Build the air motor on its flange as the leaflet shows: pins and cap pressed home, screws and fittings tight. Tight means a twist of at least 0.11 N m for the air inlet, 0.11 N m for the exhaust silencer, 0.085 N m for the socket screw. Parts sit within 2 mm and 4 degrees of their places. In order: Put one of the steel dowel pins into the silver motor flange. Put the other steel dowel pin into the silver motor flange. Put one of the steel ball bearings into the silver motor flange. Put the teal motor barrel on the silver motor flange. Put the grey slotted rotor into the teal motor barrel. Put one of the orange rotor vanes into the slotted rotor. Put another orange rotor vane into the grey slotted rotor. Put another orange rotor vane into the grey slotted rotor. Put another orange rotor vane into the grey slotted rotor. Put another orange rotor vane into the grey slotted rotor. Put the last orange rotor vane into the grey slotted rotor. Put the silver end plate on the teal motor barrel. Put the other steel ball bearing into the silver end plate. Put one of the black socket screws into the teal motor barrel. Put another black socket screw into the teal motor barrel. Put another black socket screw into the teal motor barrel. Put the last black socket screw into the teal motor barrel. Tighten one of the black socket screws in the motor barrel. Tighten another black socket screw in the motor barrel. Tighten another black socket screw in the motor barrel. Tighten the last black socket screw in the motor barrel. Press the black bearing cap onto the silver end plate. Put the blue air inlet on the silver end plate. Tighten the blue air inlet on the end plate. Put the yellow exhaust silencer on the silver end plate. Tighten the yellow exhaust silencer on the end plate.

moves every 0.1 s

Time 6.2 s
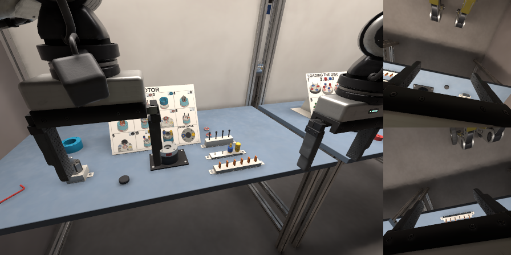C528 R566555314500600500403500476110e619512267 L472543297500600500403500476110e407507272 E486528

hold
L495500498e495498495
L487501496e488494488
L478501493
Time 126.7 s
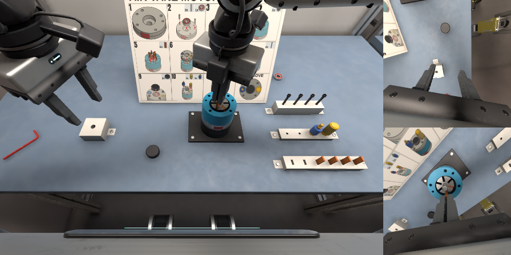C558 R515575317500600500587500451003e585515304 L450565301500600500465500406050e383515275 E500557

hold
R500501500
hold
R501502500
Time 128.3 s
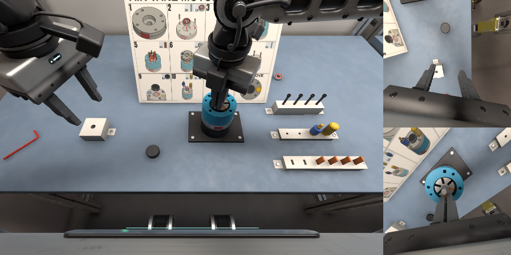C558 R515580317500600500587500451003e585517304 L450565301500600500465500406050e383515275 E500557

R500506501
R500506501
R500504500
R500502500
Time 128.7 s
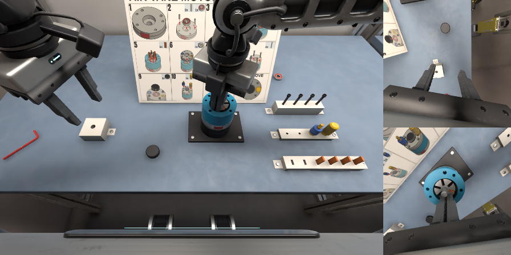C558 R515582317500600500587500451003e585518304 L450565301500600500465500406050e383515275 E500557

hold
hold
hold
R500501501500500500514
R500501501500500500508
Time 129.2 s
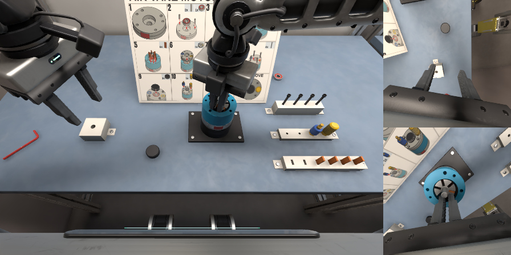C558 R515583317500600500587500451015e585518304 L450565301500600500465500406050e383515275 E500557

hold
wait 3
R500499500
R500496500
R500491500500500500505
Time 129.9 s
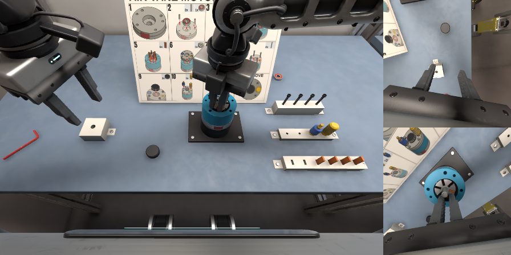C558 R515582317500600500587500451011e585518304 L450565301500600500465500406050e383515275 E500557

R500484500e500489498
R502478499500500500497
R512479494500497500500
R524485488500494500500
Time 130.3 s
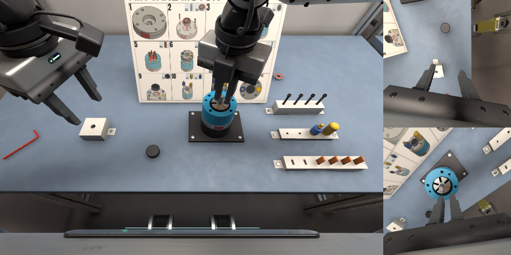C558 R519573316500600500589500454013e588513302 L450565301500600500465500406050e383515275 E500557

R535495485500492500500
R541501485500491500500
R543503484500491500500
R542503483499491500500
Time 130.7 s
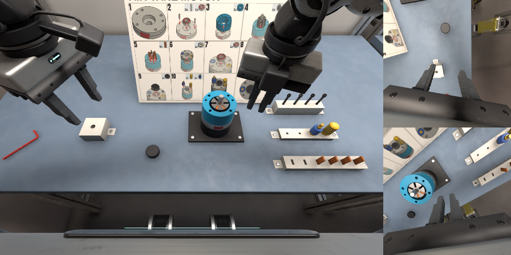C558 R536573309500600501594501466013e604515292 L450565301500600500465500406050e383515275 E500557

R540503483499491500500
R539503484500491499500
R539503483500491499500
R539503483500491500500
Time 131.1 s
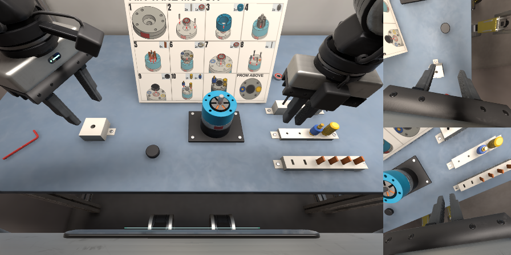C558 R554574301500600500598501479013e619519276 L450565301500600500465500406050e383515275 E500557

R540503484500491500500
R541504484499491499500
R540507484499491499500
R538511485500491500500
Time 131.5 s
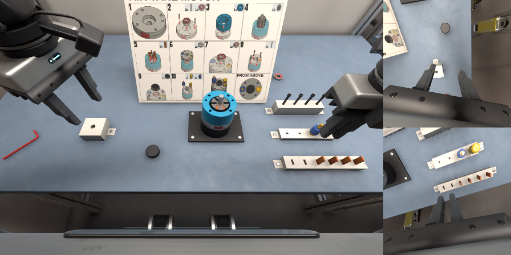C558 R572577295500600500600500493013e628525254 L450565301500600500465500406050e383515275 E500557

R532521488500492500500
R525530492500494499500
R514535496500497499500
R504536498
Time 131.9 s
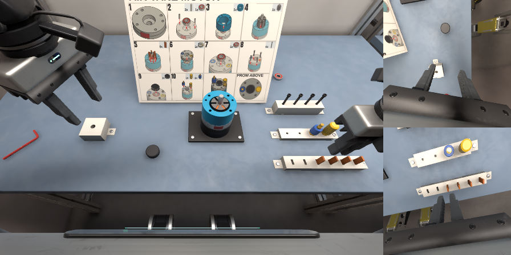C558 R581590292500600500600500500013e630529240 L450565301500600500465500406050e383515275 E500557

R501532499500499500500
R502526499
R502519499
R500512500
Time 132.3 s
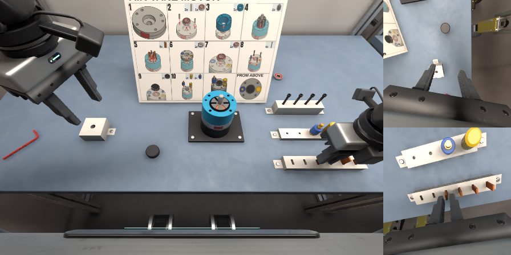C558 R581601291500600500600500501013e630529241 L450565301500600500465500406050e383515275 E500557

R500505500
R500501500
hold
hold
R500500500500500500496
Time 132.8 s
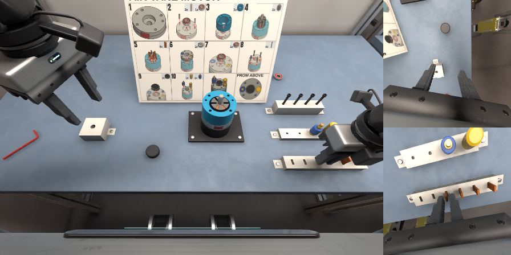C558 R581602291500600500600500501013e630529241 L450565301500600500465500406050e383515275 E500557

R499501500500500500487
hold
hold
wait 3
R500498499
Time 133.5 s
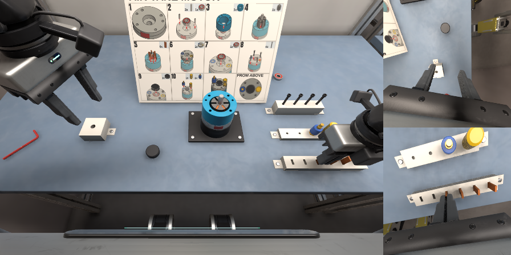C558 R581602291500600500600500501003e630529242 L450565301500600500465500406050e383515275 E500557

R500494499
R501488500
R501481501
R500473501
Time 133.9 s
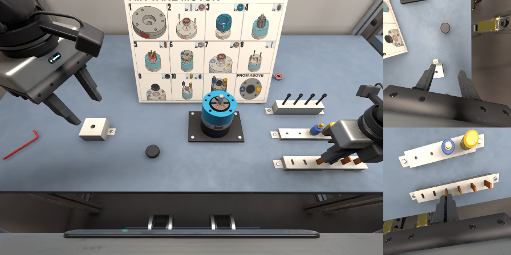C558 R581596291500600500600500501003e631529240 L450565301500600500465500406050e383515275 E500557

R499467501
R498463501499499500500
R496461501499496500500
R490465505500491500500
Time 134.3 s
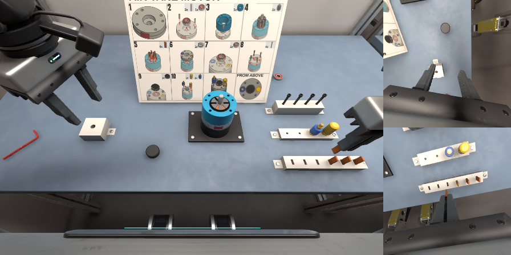C558 R580580292500600500600500504003e631528240 L450565301500600500465500406050e383515275 E500557

R483472509500486500500
R479480511499484500500e495489531
R478486511499483500500
R478491512500483500500
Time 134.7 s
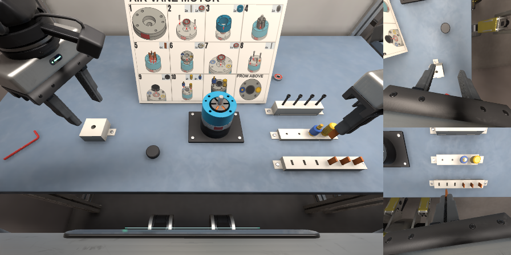C558 R572571296500600499596500526003e629524253 L450566301500600500465500406050e383515275 E500557

R478495513500483500500e492489529
R478496513500483500500
R478497512500483500500
R478498512501484501500
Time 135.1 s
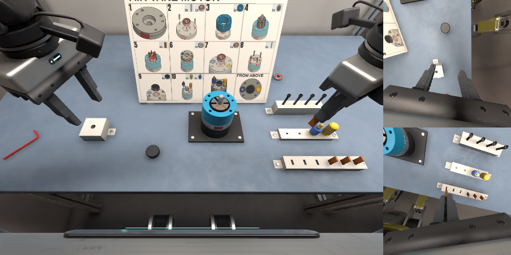C558 R562569301501600499586500551003e624520266 L450565301500600500465500406050e383515275 E500557

R479499512501484501500
R478499512500483500500
R478499512500483500500
R478499512500483500500
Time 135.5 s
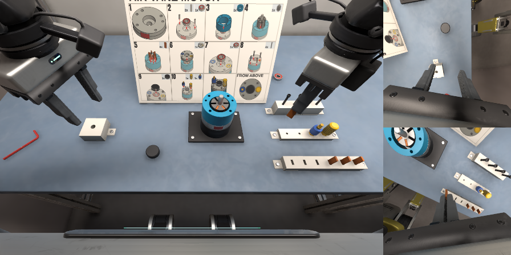C558 R552568306501600499571500571003e618517277 L450565301500600500465500406050e383515275 E500557

R478499511500483501500
R477499511500483501500e483493520
R477498512500483500500
R478498512500484500500
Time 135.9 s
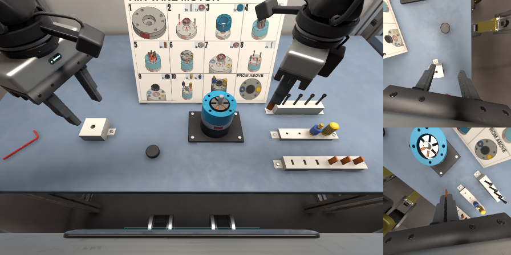C558 R542568311500600499550501587003e609515287 L450565301500600500465500406050e383515275 E500557

R478499512500484501500
R478499513501483501500
R478499513501483500500
R478499513500483500500
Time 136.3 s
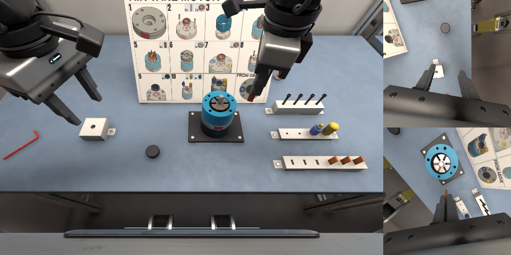C558 R532567317500600499526500597003e601514294 L450565301500600500465500406050e383515275 E500557

R479500512500483500500
R480502510500485500500
R482505509500487500500
R489512506500491501500
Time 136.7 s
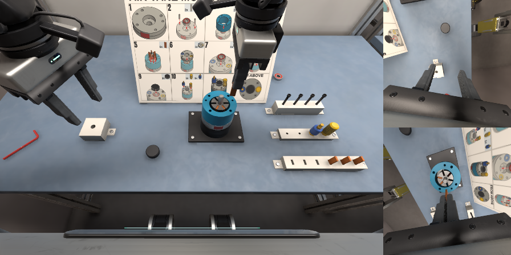C558 R523568321501600499503501600003e592515300 L450565301500600500465500406050e383515275 E500557

R497517502
R500514500501499500500
R500508499
R500504499
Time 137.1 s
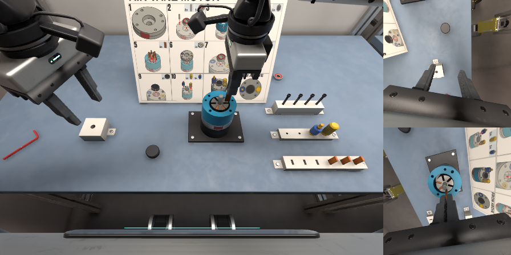C558 R522574322500600500499500600003e591518301 L450565301500600500465500406050e383515275 E500557

hold
hold
R500500500
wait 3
R499501500500499500500
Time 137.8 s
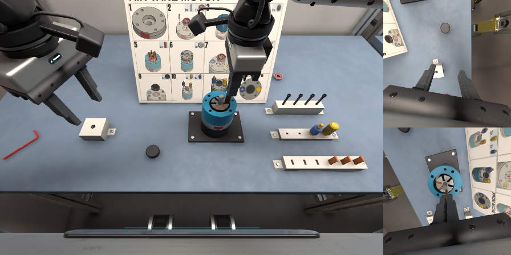C558 R523574322500600500499500600003e592518301 L450565301500600500465500406050e383515275 E500557

R499502500
R500502500500499500500
hold
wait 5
R499501500
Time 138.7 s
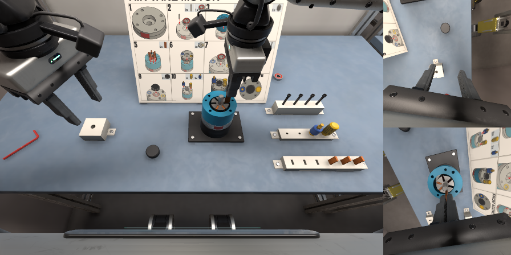C558 R522575322500600500498500600003e592518301 L450565301500600500465500406050e383515275 E500557

hold
hold
R500501500
R500502500
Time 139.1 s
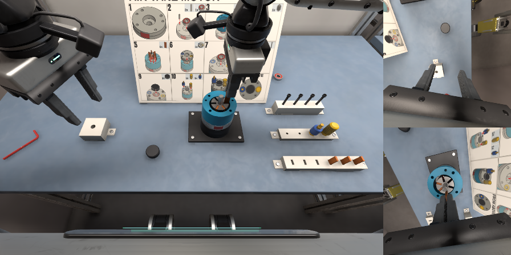C558 R522575322500600500498500600003e591519301 L450565301500600500465500406050e383515275 E500557

R500503500
R500503500
R500503500
R500504500
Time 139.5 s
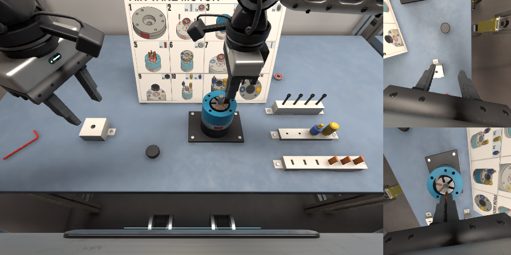C558 R522577322500600500498500600003e591519301 L450565301500600500465500406050e383515275 E500557

R500505500
R499505500
R499505500
R500505500
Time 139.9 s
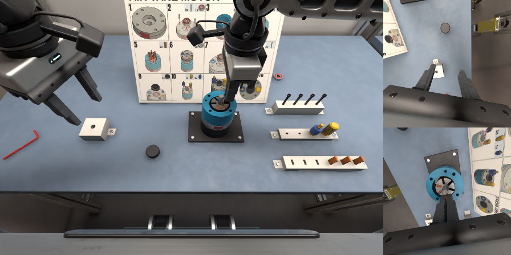C558 R522579322500600500498500600003e591520302 L450565301500600500465500406050e383515275 E500557

R500506500
R500506500
R500505500
R500505500
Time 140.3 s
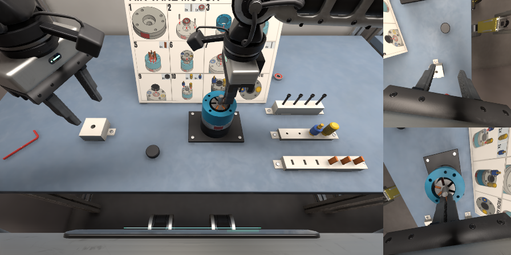C558 R522581322500600500498500600003e591522302 L450565301500600500465500406050e383515275 E500557

R501504500
hold
R500501500
hold
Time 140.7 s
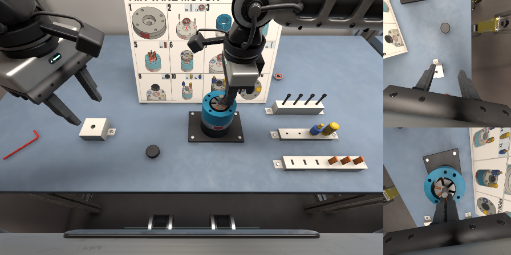C558 R522582322500600500498500600003e591522302 L450565301500600500465500406050e383515275 E500557

hold
hold
R499501499500500500514
R499501499500500500508
hold
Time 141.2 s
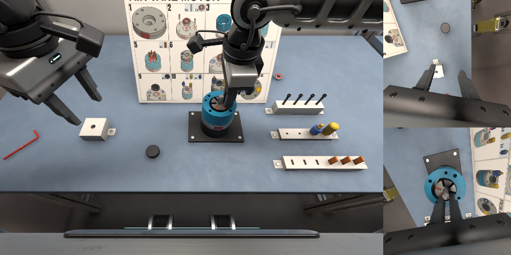C558 R522583322500600500498500600011e591522302 L450565301500600500465500406050e383515275 E500557

hold
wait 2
R500499500
R500496500
R501491501500500500505
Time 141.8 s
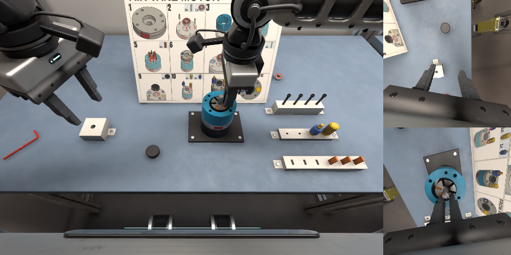C558 R522582322500600500498500600011e591522302 L450565301500600500465500406050e383515275 E500557

R501484500e501489498
R503478499500502500500
R511479496500507500497
R520485492500513500500
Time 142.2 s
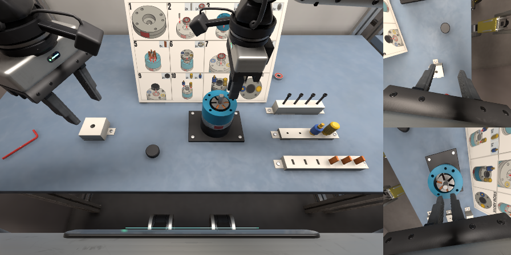C557 R524571323500600500502500600014e593514303 L450562303500600500466500406050e383512276 E500557

R524493490500516500500
R524500489499517500500
R525503488499517500500
R526503487500517500500
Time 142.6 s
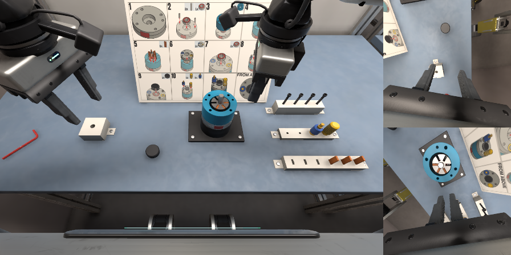C557 R535570319500600499527501596013e603514296 L450562303500600500466500406050e383512276 E500557

R526503488500517500500
R526503490500517500500
R524503490500517499500
R523502489500518499500
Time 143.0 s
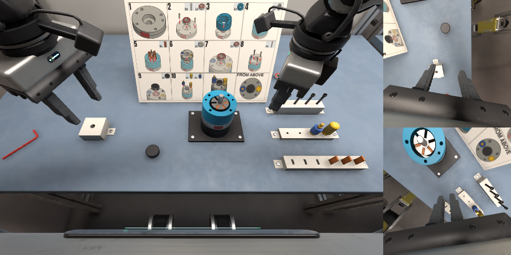C557 R546571314500600500551500586013e613516287 L450562303500600500466500406050e383512276 E500557

R524502489500518500500e518500476
R526502489499517500500
R526502489499517500500
R526502489500517500500
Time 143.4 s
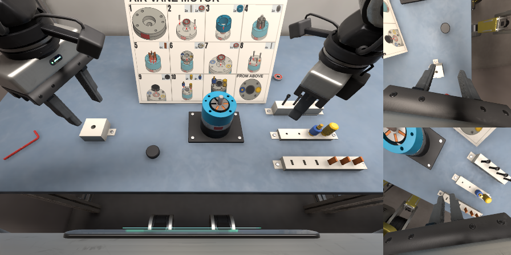C557 R557575307500600499573501569013e621521272 L450566301500600500465500406050e383515275 E500557

R526502490500517499500
R525502490500517499500
R525503489500517500500
R526504488500517500500
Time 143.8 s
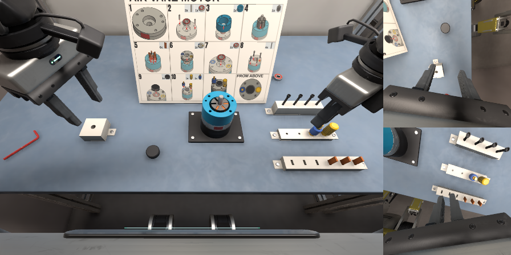C558 R569576302500600500588500547013e627524259 L450566301500600500465500406050e383515275 E500557

R526504488500517500500
R525503489500517500500
R525505490500517499500
R524508489499517499500
